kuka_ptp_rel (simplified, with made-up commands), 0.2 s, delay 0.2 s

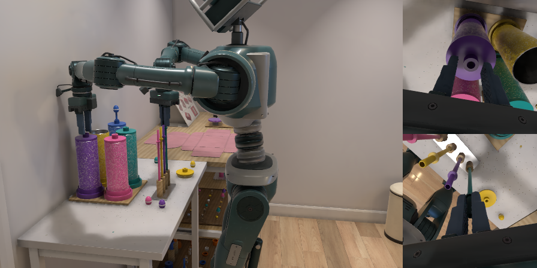R joints 103 31 -98 130 -82 82 -141, 299 -75 258, 0 0 -100, 86 -51 0, 7. L joints 97 14 -98 67 -81 87 -132, 553 61 256, -1 1 -100, -8 -100 -1, 34. Torso joints 493. Base. Camera -74 1303 587, 16 -95 -25, -99 -17 0

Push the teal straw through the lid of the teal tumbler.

R: PTP_REL {A1 5.34, A2 0.17, A3 2.66, A4 -3.07, A5 6.87, A6 2.53, A7 2.75}
R: GRIP(0.0)
L: PTP_REL {A1 1.47, A2 7.92, A3 0.15, A4 10.00, A5 0.14, A6 0.47, A7 2.07}
L: GRIP(22.6)
SET_torso({t1 -1.1})
